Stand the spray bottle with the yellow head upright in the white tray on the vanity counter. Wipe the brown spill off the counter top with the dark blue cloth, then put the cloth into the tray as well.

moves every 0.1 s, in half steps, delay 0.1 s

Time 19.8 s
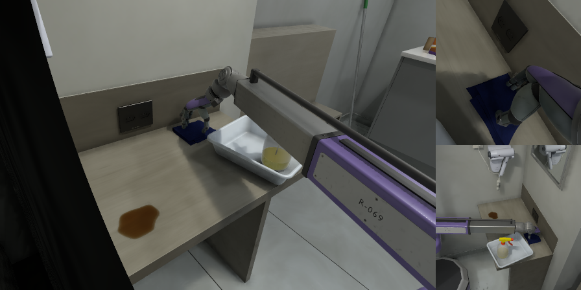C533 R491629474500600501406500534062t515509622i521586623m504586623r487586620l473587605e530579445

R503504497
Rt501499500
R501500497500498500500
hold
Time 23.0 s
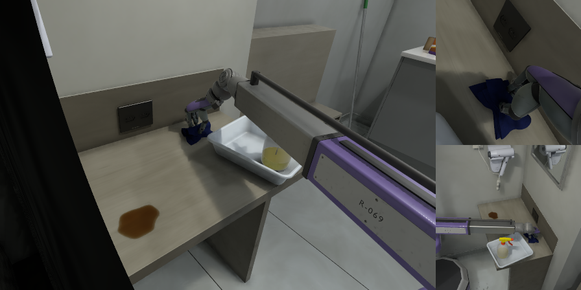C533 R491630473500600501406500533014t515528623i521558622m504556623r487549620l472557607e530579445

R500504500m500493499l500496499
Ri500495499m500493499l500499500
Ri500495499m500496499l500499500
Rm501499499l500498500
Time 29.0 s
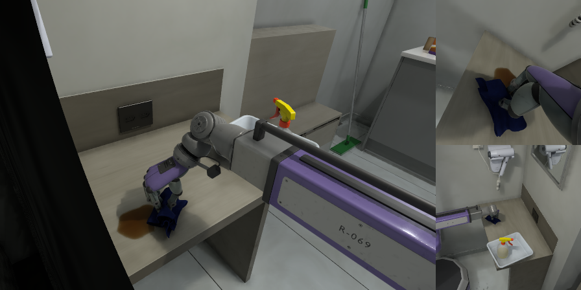C533 R479628373500600501406501465004t519533622i521553621m503551624r487548620l472550606e522578369

hold
R502500499
hold
R500502500
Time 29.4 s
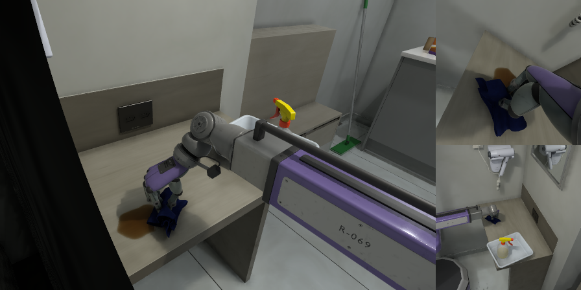C533 R479629373500600501406501465004t519533622i521553621m503551624r487548620l472550606e522578369

hold
hold
hold
R492500497
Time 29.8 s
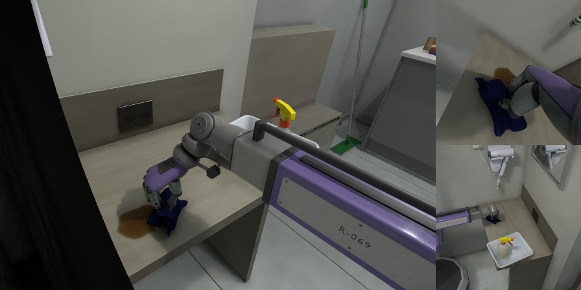C533 R479629373500600501406501465004t519533622i521553621m503550624r487548620l472550606e521578369

R471500489
R450502481
R439502477
R436500476499500503500
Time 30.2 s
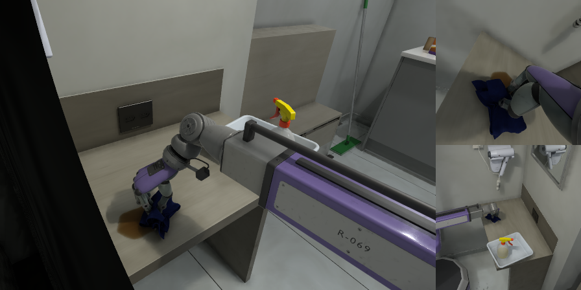C533 R470629370500600501406501465004t519533622i521553621m503550624r487548620l472550606e514578367

R435500477
R434502475
R434502475
R441500468
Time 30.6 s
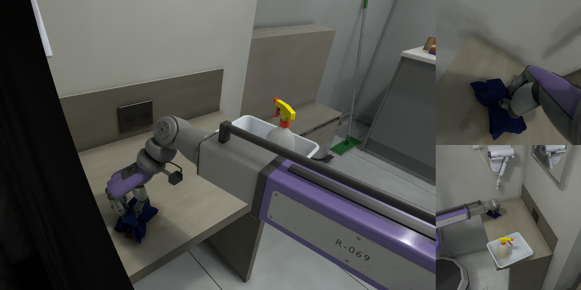C533 R458629365500600501406500465004t519533622i521553621m503550624r487548620l472550606e505578365

R454500457499498503500
R478502446
R502502437
R529500443i497472485
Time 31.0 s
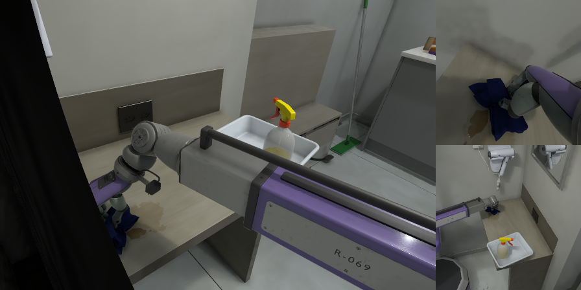C533 R450629356500600501407500464004t519533622i521553621m503550624r487548620l472550606e496579358

R549500458
R564502482
R571502505
R574502521
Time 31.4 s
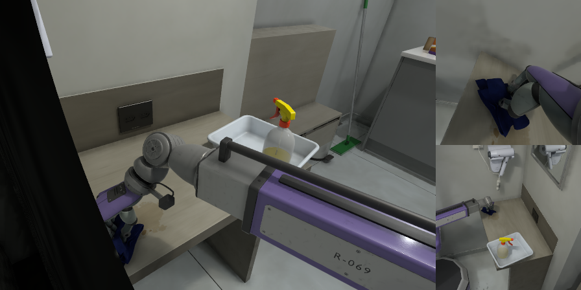C533 R459629349499600501407499464004t519533622i521553621m503550624r487548619l472550606e504579350

R572502527499500498500
R572502527
R572504527
R570504532
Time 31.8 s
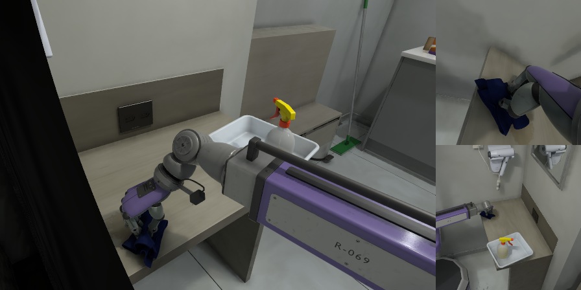C533 R474629355499600501407499464004t519533622i521553621m503550624r487548619l472550606e520579354

R562502540
R538502549
R505504555
R472504546
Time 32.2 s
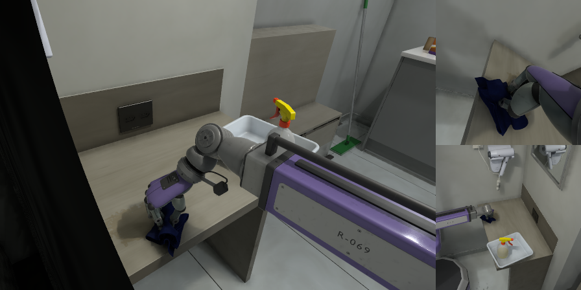C533 R481629363499600500407499464004t519533622i521553621m503550624r487548619l472550606e525579361

R451502522
R437502496
R433502482
R432502476
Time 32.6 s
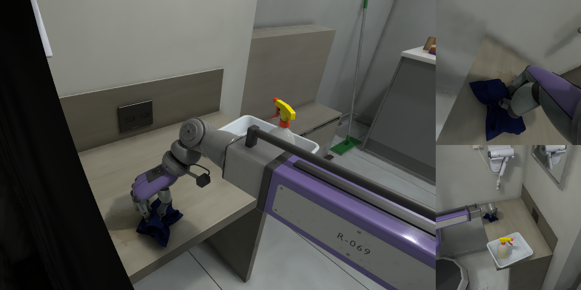C533 R472629365500600501407500464004t519533622i521553621m503550624r487548619l472550606e517579363

R431502474
R433502473
R433502473
R446502468
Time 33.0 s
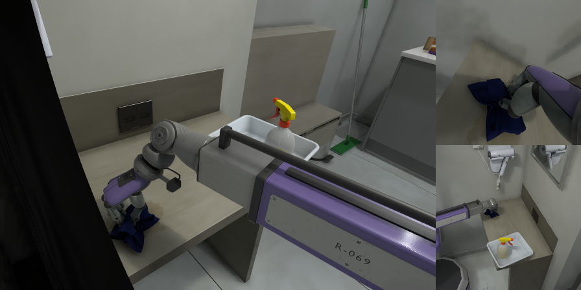C533 R456629359500600501407501464004t519533622i521553621m503550624r487548619l472550606e502579359

R466502460
R500502462
R536502482
R561502503
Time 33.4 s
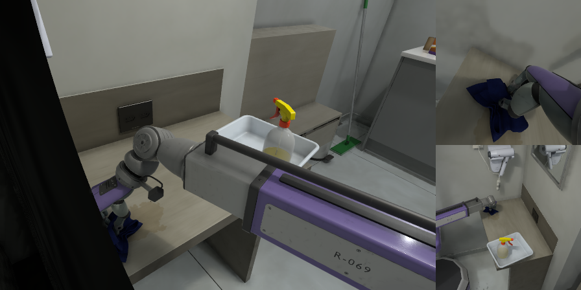C533 R454629353500600501407500464004t519533622i521553621m503550624r487548619l472550606e501579354

R572502518
R575502525
R573504526
R572504527
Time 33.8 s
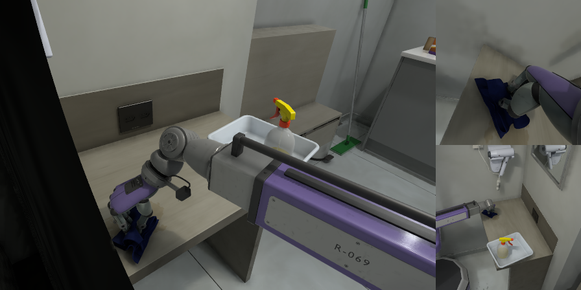C533 R468629357499600501407499464004t519533622i521554621m503550624r487548619l472550606e513579356

R572504529
R570504528
R561504523
R545504517
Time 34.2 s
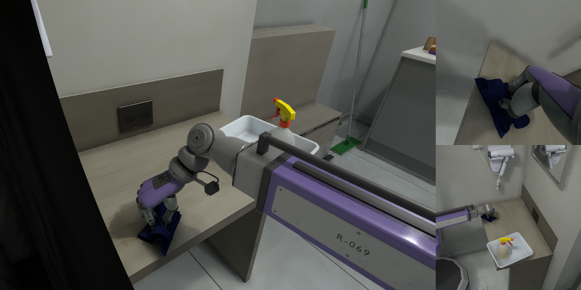C533 R479629361499600501407499464004t519533622i521554621m503550624r487548619l472550606e522579359

hold
hold
hold
hold
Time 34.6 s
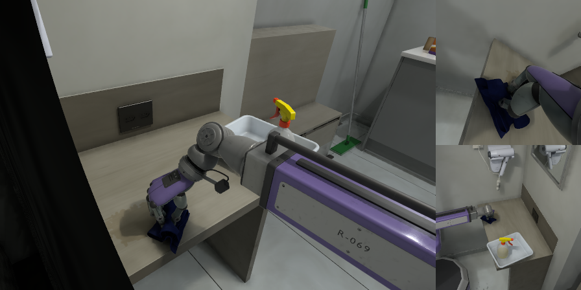C533 R483629363499600501407499464004t519533622i521554621m503550624r487548619l472550606e526579360

R504482505500504500500
R510462513503510501500
R522444534505518502500
R536434554507524501500
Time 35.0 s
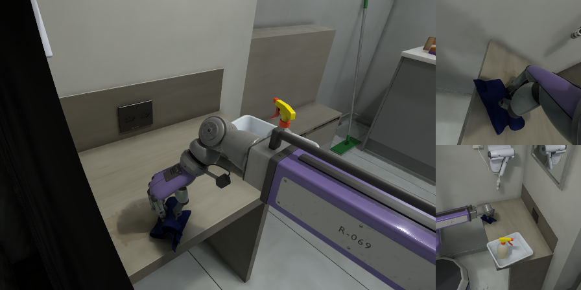C533 R484625364499600502405499468004t519533622i521554621m503550624r487548619l472550606e527576360

R547430569507528501500
R556430574507530501500
R560436578509532500500
R561440580509532500500
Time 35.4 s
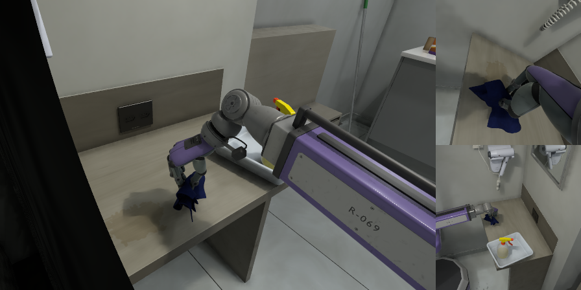C533 R494610381499600507400500490004t518533622i521553621m503551625r487548619l472550606e538563365

R561444584509532500500
R559448585508530498500
R557452586510530498500
R553454588510532498500
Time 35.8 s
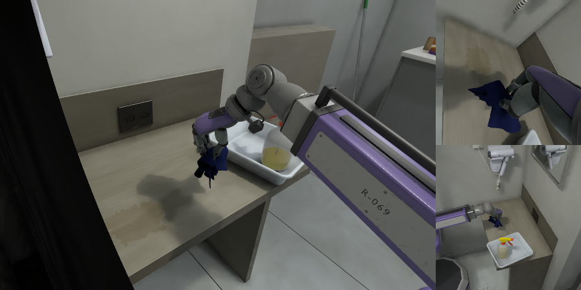C533 R505599398501599513401500512005t517533622i521553621m503551625r487548619l472550606e547554372

R552456590510532498500
R555460596509532496500
R559472596509532496500
R559482596509534496500
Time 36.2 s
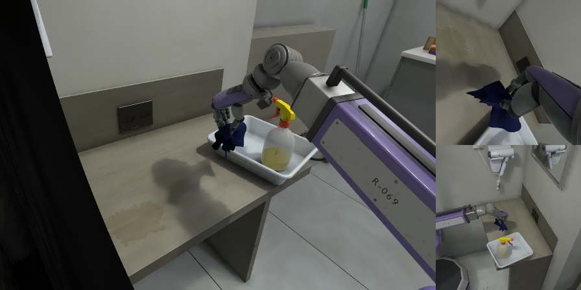C533 R516591417506598517406500533005t515533622i521553621m503552625r487548619l472550606e553548382

R557494595509536496500
R553502597511538495500
R547514597510538493500
R543528595510538493500
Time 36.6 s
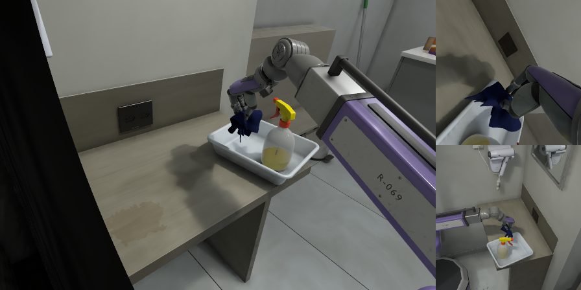C533 R527592437514597520417500556005t514532622i521552620m503552625r487548620l472550606e556548393

R538552588510538493500
R534574575509536491500
R524594557509536491500
R518606540507536492500t509547471
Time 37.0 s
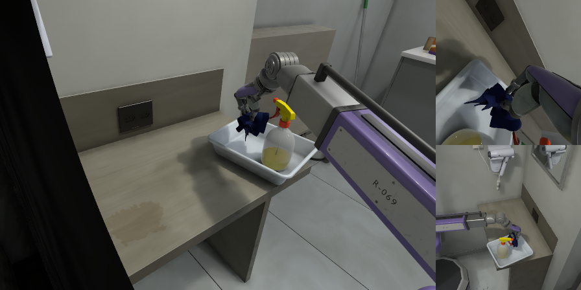C533 R534605453524595520434500575005t512532622i521552620m503552625r487548620l472550606e554560402

R509598520506526493500
R505580506505516496500
R504560498i497475486
R503540497
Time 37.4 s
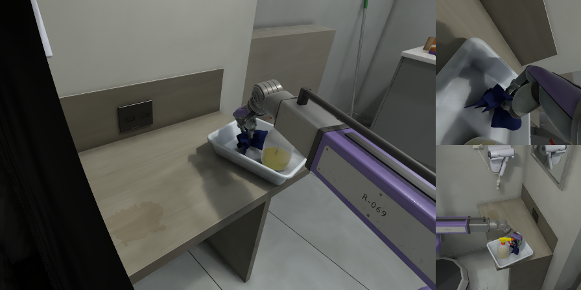C533 R536621456529594519445500583005t511532623i521551620m503553625r487548620l472550606e551572403

R501522497
hold
hold
hold
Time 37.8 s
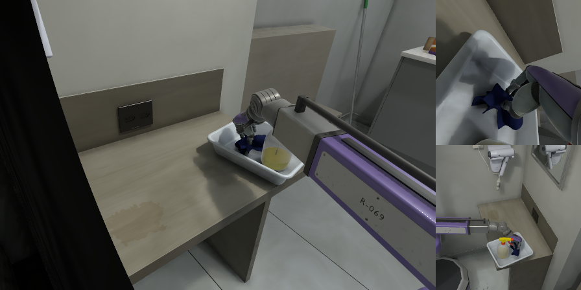C533 R536625456530593520445500583005t511532623i521551620m503553625r487548620l472550606e551577402

hold
hold
hold
R502498499500502500500
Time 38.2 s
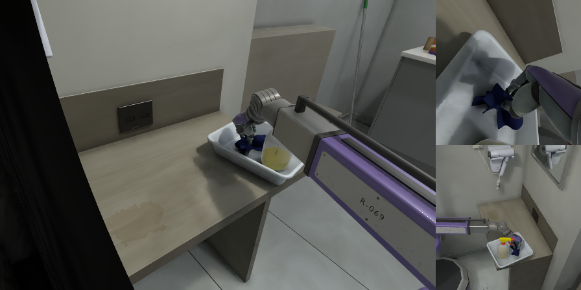C533 R536625456530594520445500583005t511532623i521551620m503553625r487548620l472550606e551577402

Rt510543475i497479489m502485491r500502500l499502501
R500496500t506524489i499496498m501500497r500510501l498510502
Rt504498498i500516503m500515498r499519501l499521502
R500494500t503488499i499518502m499521499r500523499l501523501
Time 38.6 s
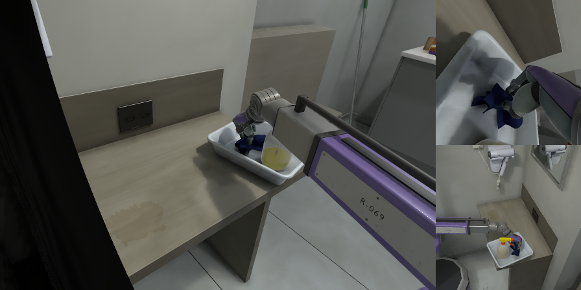C533 R536625456530594519446500584008t512534621i522556621m504559625r487558621l470559608e550576402

Rt503483500i499523501m500516498r501517499
R502494499m500511498r501510499l501509499
R502482499t500495501i500507501m500503499l501504499
R502460499i500500501
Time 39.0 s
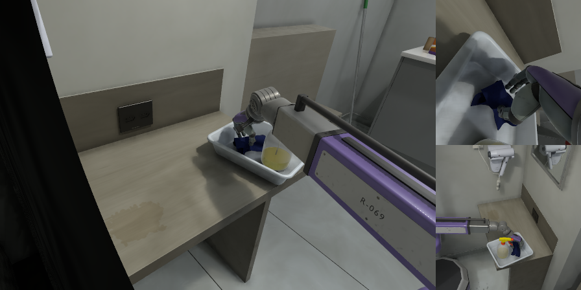C533 R536623456530593519446500584043t515519621i521577622m504576623r487575620l472576607e550575402

R502436499t500498500i500501500m500503500r500504500l500504499
R500414500t500498500
R494398505i500502500
R482390513t500495500i500505500m500504500r500505500l500505499
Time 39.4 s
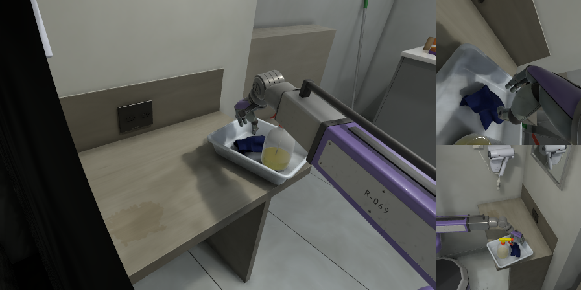C533 R535607456530594519446500584046t515517622i521578623m504578623r487579620l472580607e550562403

R472392521t500496500i500503500r500503500l500503499
R469398529t500494500i500506500m500506500r500506500l500506499
R471418529t500498500i500502500m500503500r500502500l500502499
R477442522t500495500i500505500m500505500r500505500l500504499
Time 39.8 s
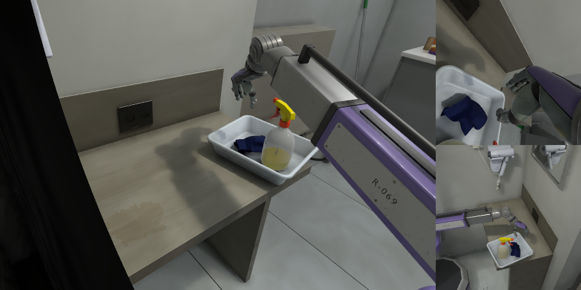C533 R530589461530594519446500584056t515512622i521583623m504583623r487583620l472585606e546548407

R485466511t500493500i500506500m500507500r500507500l500506498
R495486504t500490500i500509499m500510500r500510500l500508497
Rt500489500i500510498m500511500r500511500l500509497
hold
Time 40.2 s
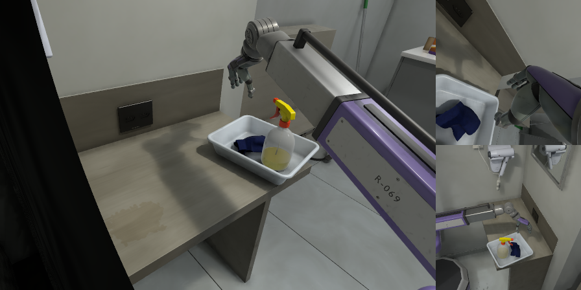C533 R527583463530593519446500584075t514503622i521592622m504593623r487593620l472593603e542541410

Rt501495500i500505499
hold
Rt500499500
hold
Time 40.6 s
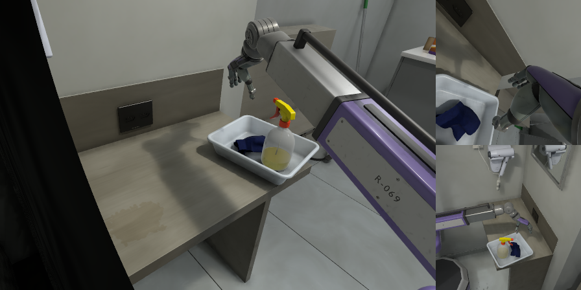C533 R527583463530593519446500584084t515498622i521597621m504597623r487597620l472596601e542541410

hold
hold
hold
hold
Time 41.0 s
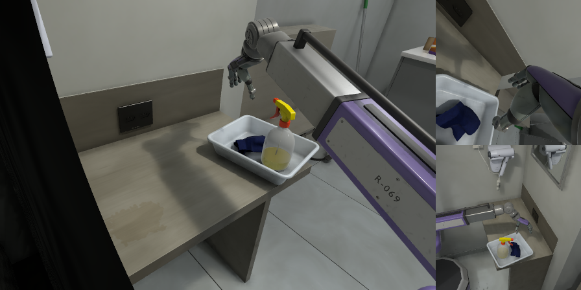C533 R527583463530593519446500584084t515498622i521597621m504597623r487597620l472596601e542541410

hold
hold
hold
hold
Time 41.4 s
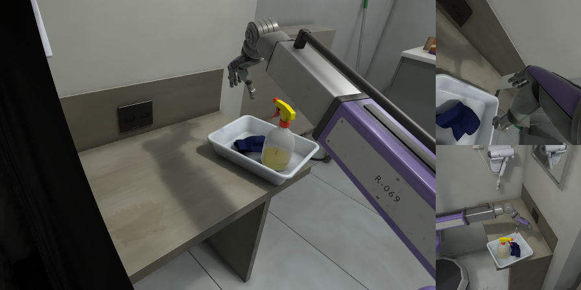C533 R527583463530593519446500584084t515498622i521597621m504597623r487597620l472596601e542541410

hold
hold
hold
hold
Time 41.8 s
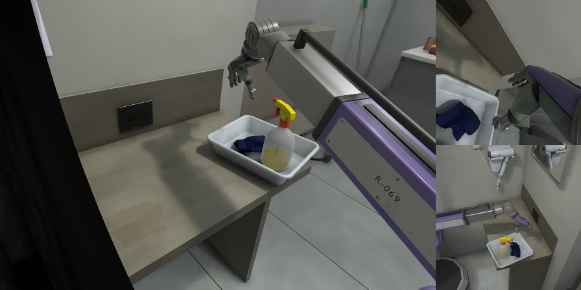C533 R527583463530593519446500584084t515498622i521597621m504597623r487597620l472596601e542541410

done
